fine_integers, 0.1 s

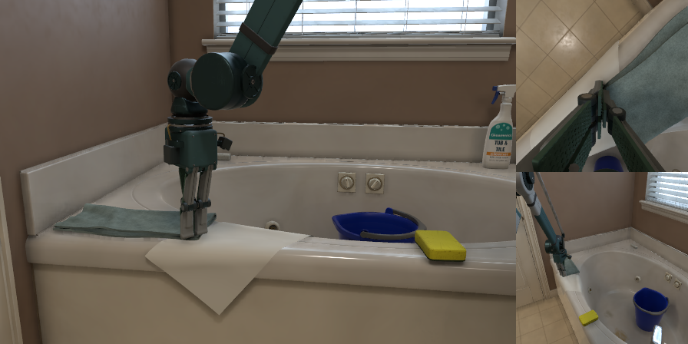R 904 278 527, 1 0 -100, 100 1 1, 0. Camera 130 692 847, 78 -59 -23, -60 -80 0
90438,27798,52721,22126,22280,128,0

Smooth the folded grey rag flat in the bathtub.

90375,27729,54821,22117,22273,-7,1500
